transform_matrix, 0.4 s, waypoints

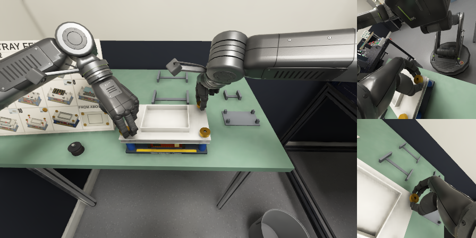R 556 -69 105, 0 0 -100, 100 1 0, 22, tips 15 29 124, 24 66 125, 6 65 125, -10 43 56, -22 42 51. L 442 159 106, 0 -1 -100, 66 75 -1, 22, tips 16 -29 124, 24 -66 125, 6 -66 125, -10 -43 56, -22 -42 51. Base. Head 1 35. Camera 179 2 422, 69 1 -72, 1 -100 0
right matrix: -0.012 1.000 -0.004 0.556 1.000 0.012 -0.001 -0.069 -0.001 -0.004 -1.000 0.105; gripper: 0.022; thumb: 0.015 0.029 0.124; index: 0.024 0.066 0.125; middle: 0.006 0.065 0.125; ring: -0.010 0.043 0.056; little: -0.022 0.042 0.051
left matrix: -0.753 0.658 -0.001 0.442 0.658 0.753 -0.006 0.159 -0.003 -0.005 -1.000 0.106; gripper: 0.022; thumb: 0.016 -0.029 0.124; index: 0.024 -0.066 0.125; middle: 0.006 -0.066 0.125; ring: -0.010 -0.043 0.056; little: -0.022 -0.042 0.051
base: 0.000 0.000 0.000
head: 0.013 0.609

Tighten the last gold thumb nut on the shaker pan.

right matrix: 0.580 0.815 0.002 0.558 0.815 -0.580 -0.006 -0.069 -0.004 0.006 -1.000 0.106; gripper: 0.024; thumb: 0.015 0.027 0.124; index: 0.024 0.067 0.125; middle: 0.006 0.066 0.125; ring: -0.010 0.042 0.056
left matrix: -0.225 0.974 -0.001 0.443 0.974 0.225 0.001 0.158 0.001 -0.001 -1.000 0.105; gripper: 0.024; thumb: 0.016 -0.027 0.124; index: 0.024 -0.067 0.125; middle: 0.006 -0.068 0.125; little: -0.021 -0.041 0.052
